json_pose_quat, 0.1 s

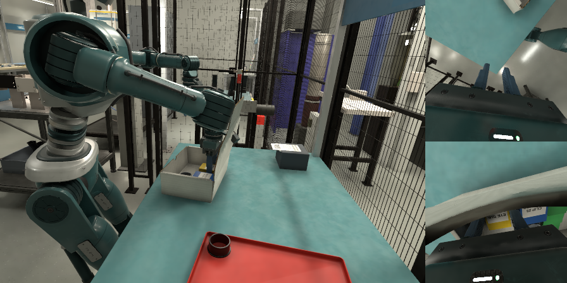R 427 -9 30, 0 0 -100, -52 -86 0, 52. L 387 235 182, 1 0 -100, -100 1 -1, 30. Base. Camera 175 -839 442, 27 90 -34, 96 -27 5
{"right": {"position": [0.427, -0.009, 0.030], "rotation": [0.000, -0.964, 0.267, 0.002], "gripper": 0.052}, "left": {"position": [0.387, 0.235, 0.182], "rotation": [0.004, -0.705, 0.709, -0.001], "gripper": 0.030}, "base": [0.000, 0.000, 0.000]}

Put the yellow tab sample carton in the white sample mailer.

{"right": {"position": [0.427, -0.009, 0.027], "rotation": [-0.001, -0.962, 0.272, 0.003], "gripper": 0.040}}
